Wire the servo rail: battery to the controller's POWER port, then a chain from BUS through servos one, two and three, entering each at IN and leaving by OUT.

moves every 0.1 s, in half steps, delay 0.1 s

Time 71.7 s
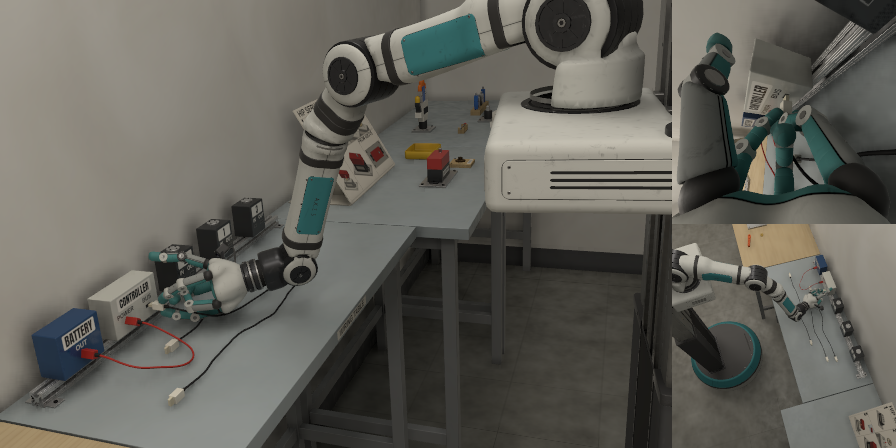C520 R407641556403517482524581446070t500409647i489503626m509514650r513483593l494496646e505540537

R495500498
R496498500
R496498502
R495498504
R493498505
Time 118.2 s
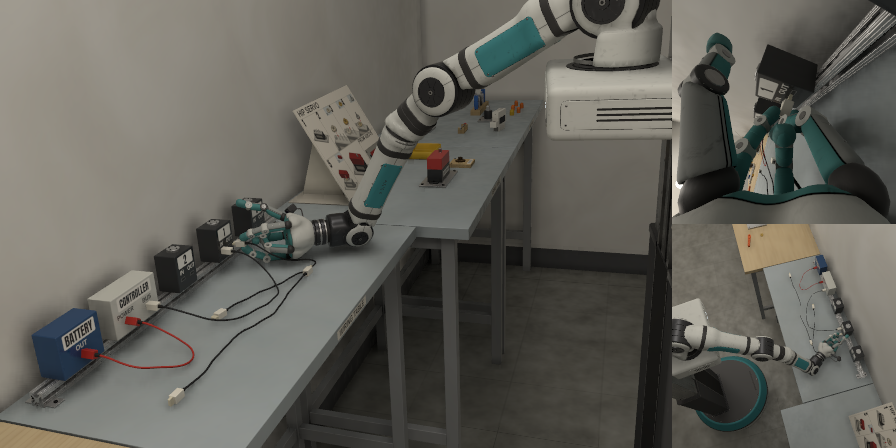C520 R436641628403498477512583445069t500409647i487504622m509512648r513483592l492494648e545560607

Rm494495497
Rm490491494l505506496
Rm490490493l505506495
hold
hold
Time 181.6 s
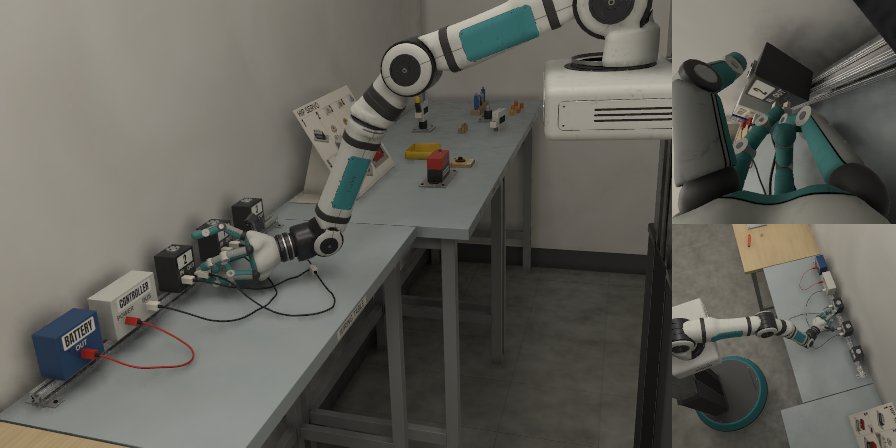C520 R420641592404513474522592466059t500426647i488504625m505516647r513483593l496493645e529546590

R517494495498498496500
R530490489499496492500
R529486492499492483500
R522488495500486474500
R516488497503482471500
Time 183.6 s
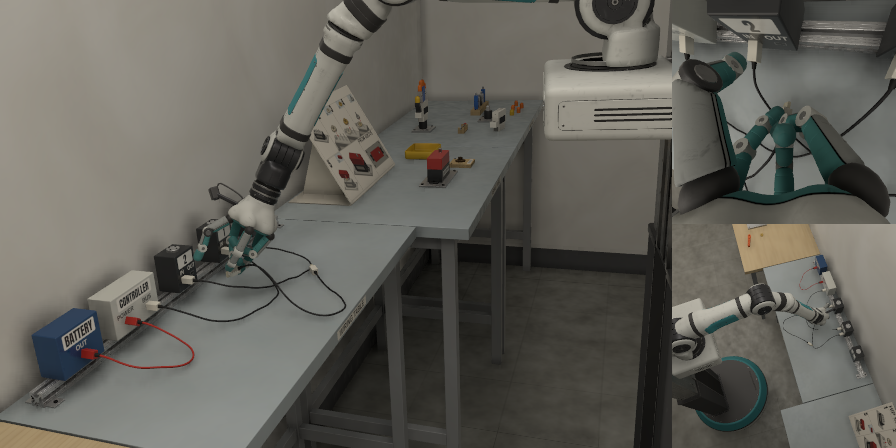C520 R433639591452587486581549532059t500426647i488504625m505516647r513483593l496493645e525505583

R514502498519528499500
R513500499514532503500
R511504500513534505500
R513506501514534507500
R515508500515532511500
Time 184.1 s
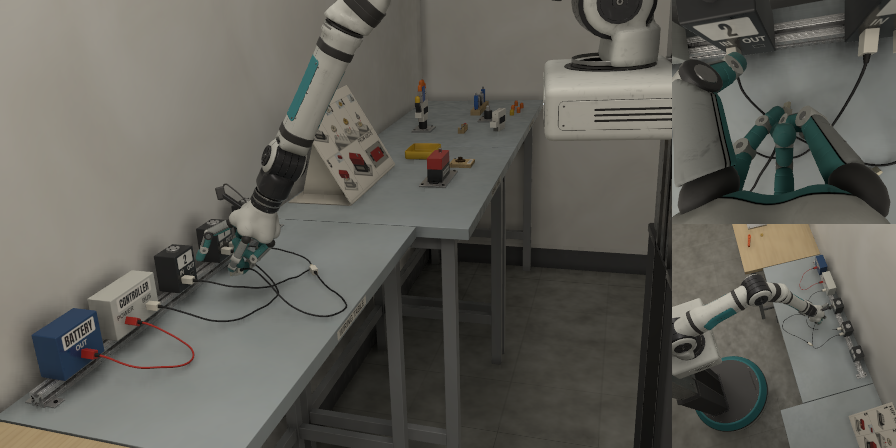C520 R435640591451586513587547517059t500426647i488504625m505516647r513483593l496493645e524502574

R515508500517526515500
R514510503522512517500
R512510503529498516500
R512512503527488517500
R510516504523480518500
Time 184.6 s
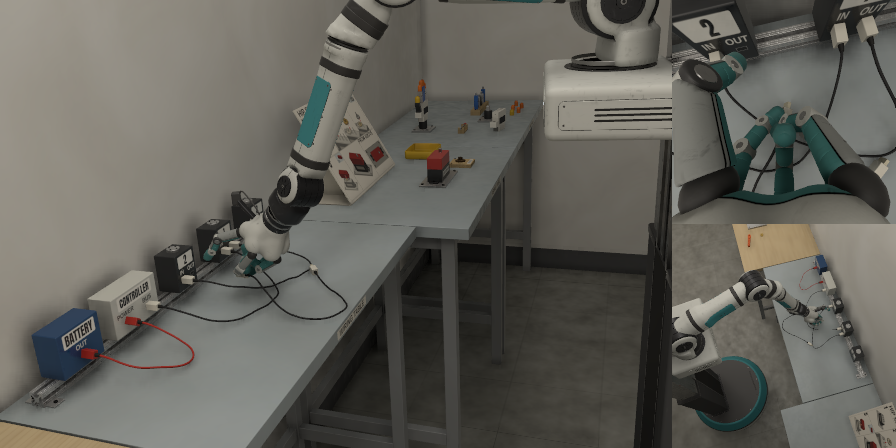C520 R438642592442574535581556517059t500426647i488504625m505516647r513483593l496493645e522505566

R509518505517476521500
R510524504512478523500
R508526503506482519500
R507528501503488512500
R503516503501494508500
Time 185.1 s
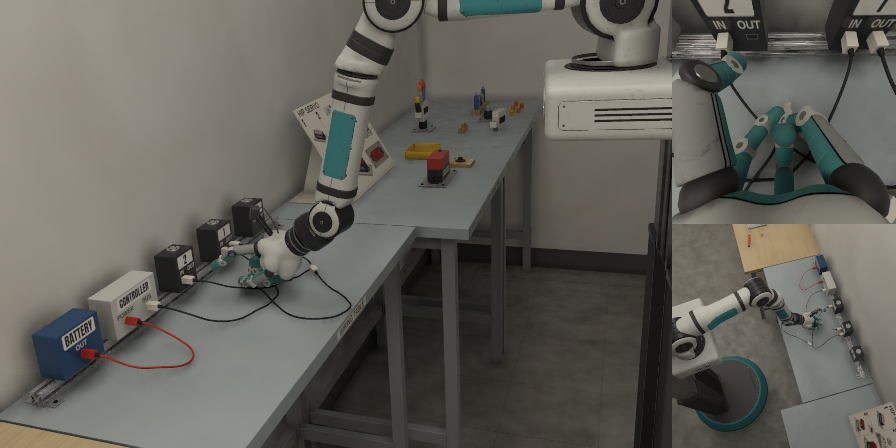C520 R439648592424558531565566538059t500426647i488504625m505516647r513483593l496493645e521515569

hold
hold
Ri498501495m503504500l493499501
Rm505507500l489496501
Rm507509499l489497501
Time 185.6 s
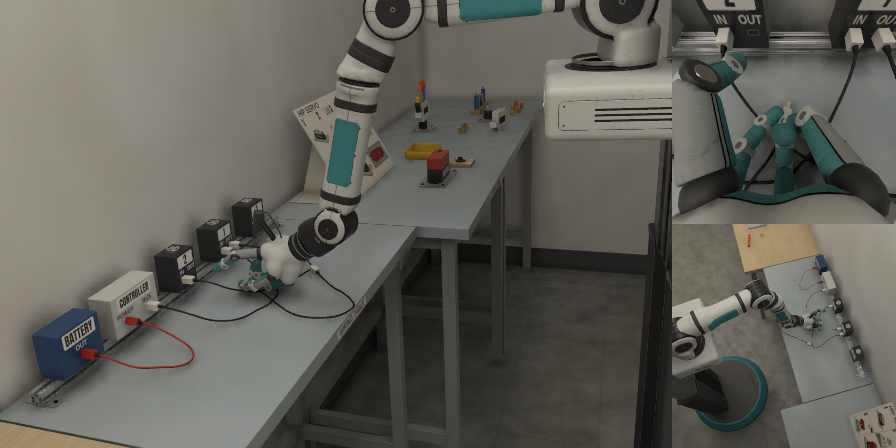C520 R439650592422556530563567539059t500426647i487504623m506516646r513483593l494492645e521518570

Rm507511500l489496500
Rm505510502l492497501
Rm501507505l496499501
Rm492496501l500500501
Rm488494500
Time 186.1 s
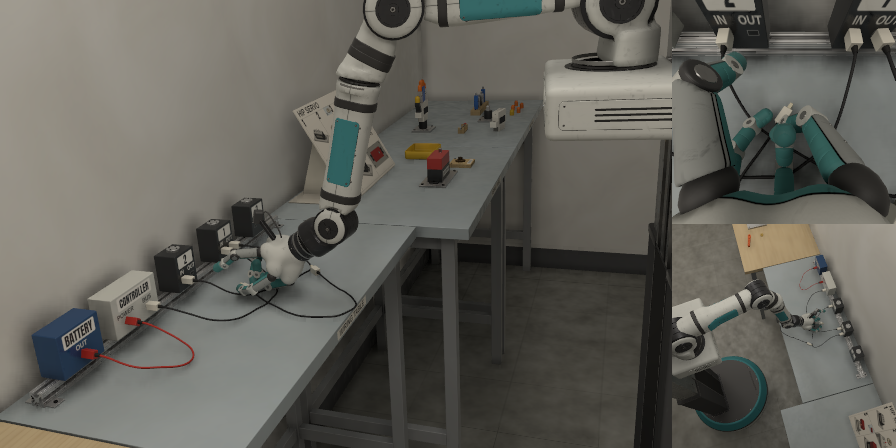C520 R439650592422556530563567539064t500426647i487504622m512522647r513483592l482488646e521518570

Rm487495499
Rm487496499
Rm492500500
Rm499506501
Rm505510500
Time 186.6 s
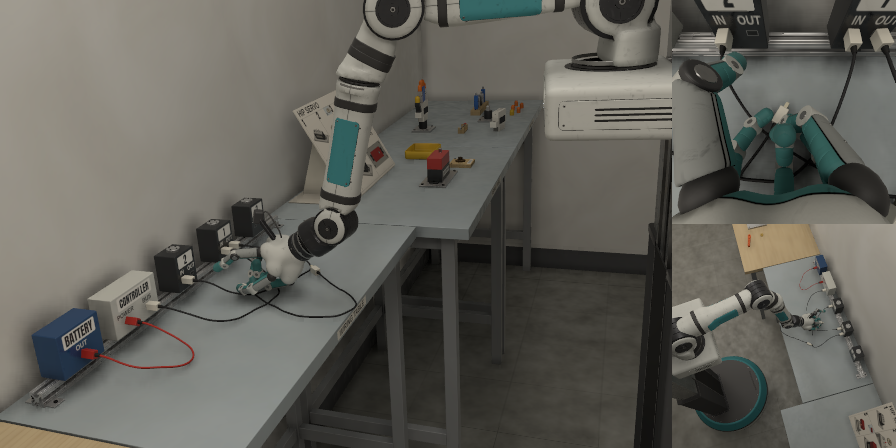C520 R439650593422556530563567539056t500426647i487504622m500512647r513483592l483488646e521518570

R504498498m507509501
R508484499m509508500
R513470499m510508501
R520472496500500500500m507503501l500502500
R525488492m502498501l499503500
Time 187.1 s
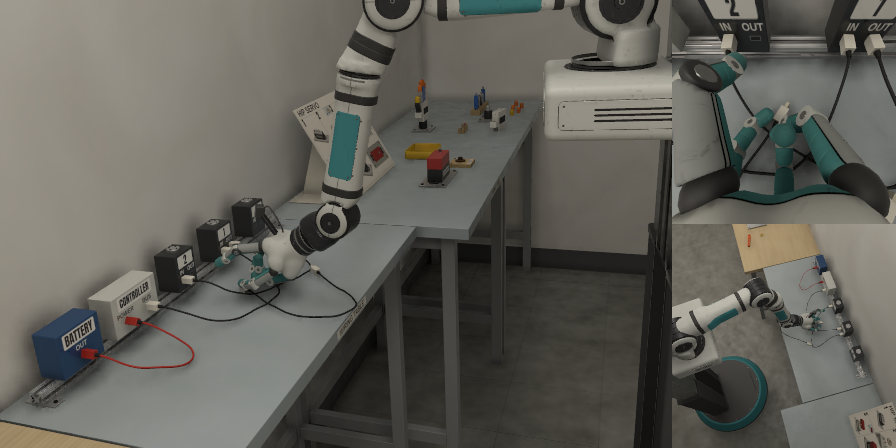C520 R441646592422556530563567539064t500426647i487504622m511522646r513483592l483488646e521515570

R517496495m500495500l498504500
Rm499495500
Rl499502500
hold
R502496499500502500500
R499494498500510500500
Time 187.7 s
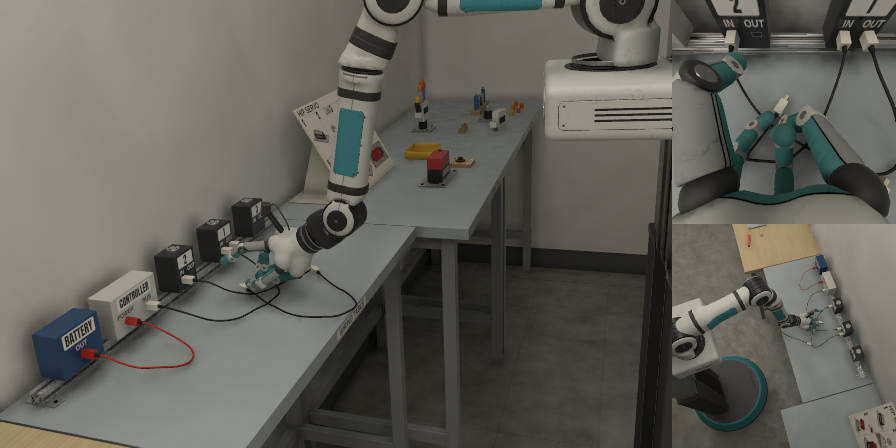C520 R444646591423556530563567539062t500426647i487504622m512517647r513483592l481493646e521513569

R498494494499520498500
R495494493499526498500
R494494492499532498500
R496496491499534498500
R496496491499534498500
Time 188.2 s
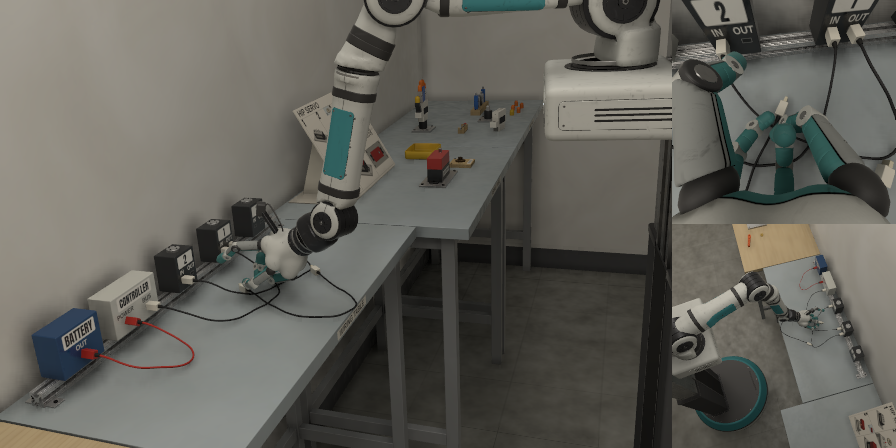C520 R443645590430557543570566526061t500426647i487504622m512517647r513483592l481493646e520513562

R495498493499532498500
R495498493499530498500
R496500495499526498500
R498502496497520499500
R499502498500512500500
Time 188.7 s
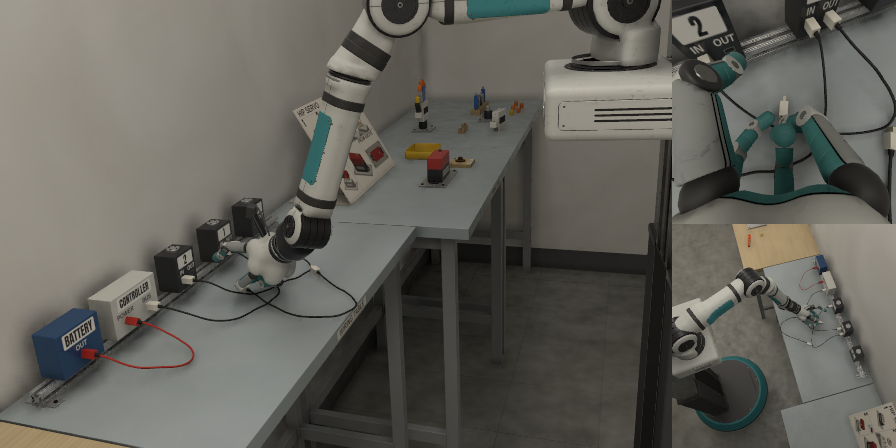C520 R441645588446559561576565504061t500426647i487504622m512517647r513483592l481493646e520516553

hold
R503498501500500500500
hold
hold
R498504505
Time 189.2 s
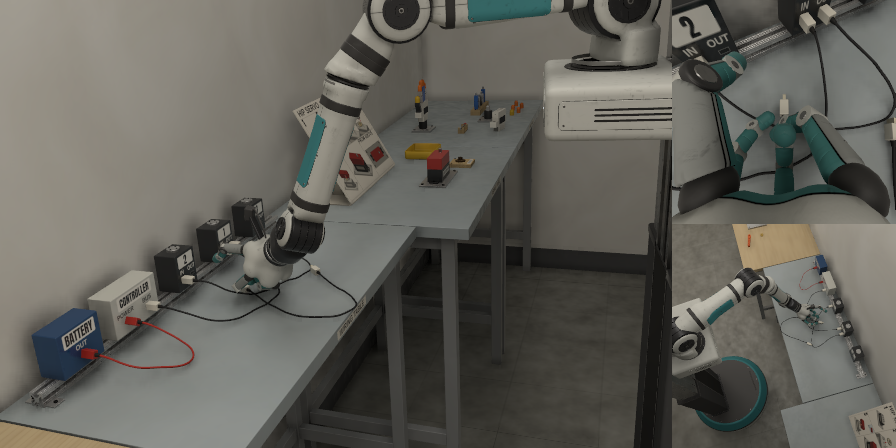C520 R441645588450559563576565500061t500426647i487504622m512517647r513483592l481493646e520518552

R496510510501500502500
R497512512
R496512510501500502500
R499514507503502501500
R502514504503502501500
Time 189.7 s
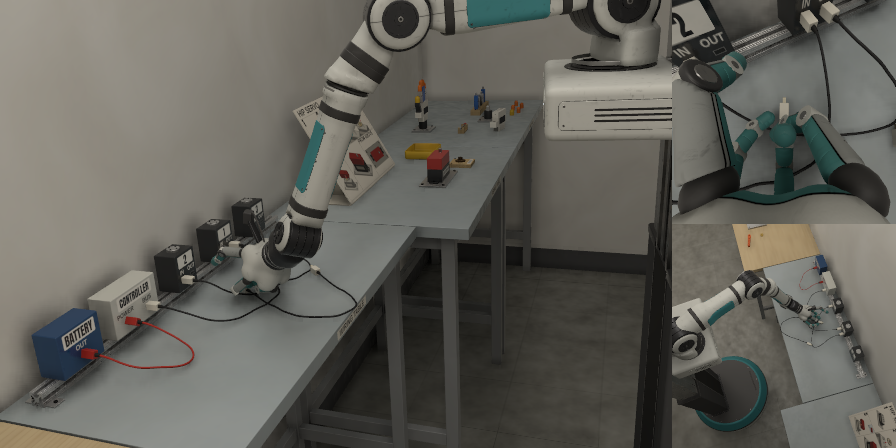C520 R439648590449558563575566500061t500426647i487504622m512517647r513483592l481493646e520522553

R501506502501500502500
hold
hold
hold
Rm495493500l507504501
hold
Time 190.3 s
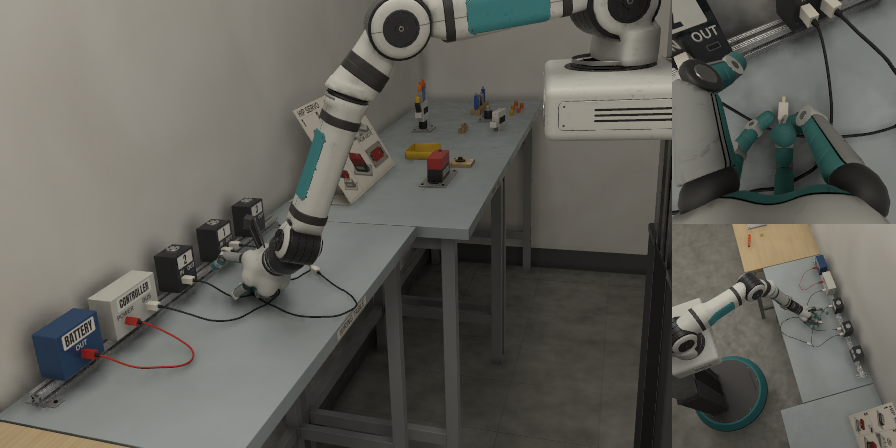C520 R439650590449557564575566500061t500426647i487504622m512517647r513483592l481493646e520525553

Rl506503500
hold
Rm499497499l504502498
Rm498496498l505503497
Rm497495497l507505496
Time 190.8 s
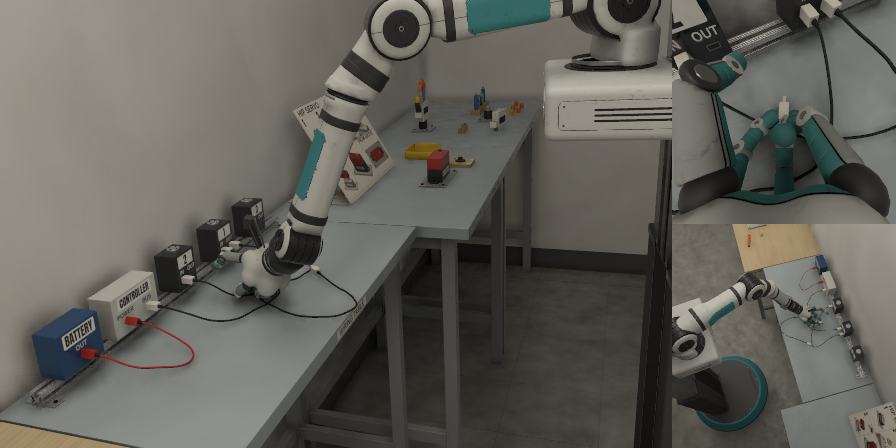C520 R439650590449557564575566500057t500426647i487504622m508511648r513483592l487495648e520525553

Rm496495496l507505496
Rm495495495l508506495
Rm493495495l508506495
hold
hold
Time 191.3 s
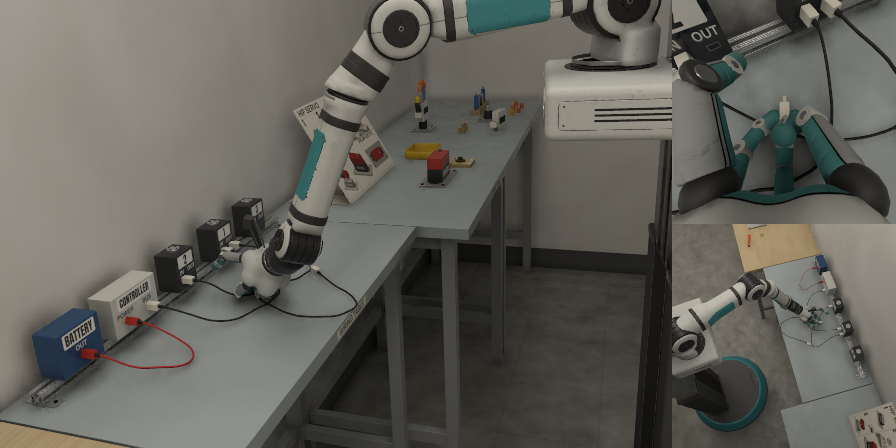C520 R439650590449557564575566500056t500426647i487504622m509510646r513483592l488496647e520525553

Rm497499500l514505493
Rl515505493
Rm495497500
Rm491493496
Rm487489493
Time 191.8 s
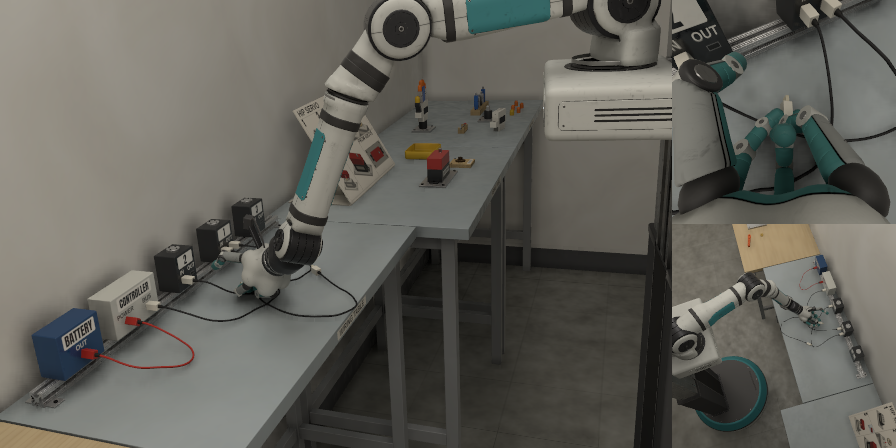C520 R439650590449557564575566500059t500426647i487504622m511514650r513483592l494496645e520525553

R503500501
hold
hold
hold
R504476498497502499500
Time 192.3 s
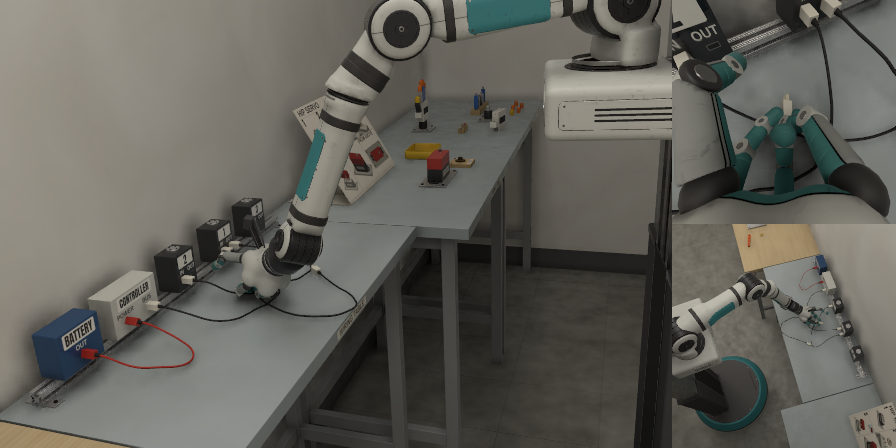C520 R439650590449557564575566500058t500426647i487504622m510512650r513483592l494494646e520525553

R505456496492504497500
R501454497480506493500
R501466502470508491500
R499474503466510492500
R498480501465508493500
